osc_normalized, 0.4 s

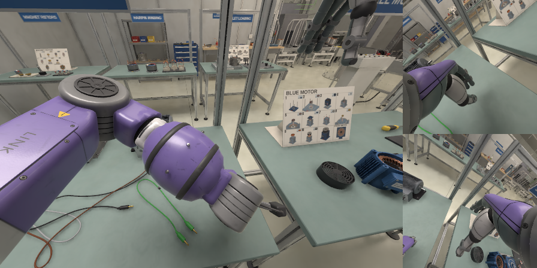R 443 -199 487, 0 0 -100, 100 0 0, 96, tips 15 -12 123, 21 106 124, 4 106 125, -13 107 122. L 368 -71 100, 1 -4 -100, -100 0 -1, 23, tips 15 -28 124, 24 -66 125, 6 -65 125, -10 -41 66. Base. Camera 153 4 521, 78 4 -63, 5 -100 0

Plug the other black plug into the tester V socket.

[0.000, 0.000, 0.000, 0.000, 0.000, 0.000, -1.00, 0.000, 0.000, 0.000, 0.000, 0.000, 0.000, 0.000, 0.000, 0.000, 0.000, 0.000, 0.000, 0.000, 0.000, 0.000, 0.000, 0.000, 0.000, 0.52, 0.000, 0.000, 0.000, 0.000, 0.000, 0.000, 0.000, 0.000, 0.000, 0.000, 0.000, 0.000, -0.007, 0.278, 0.041]
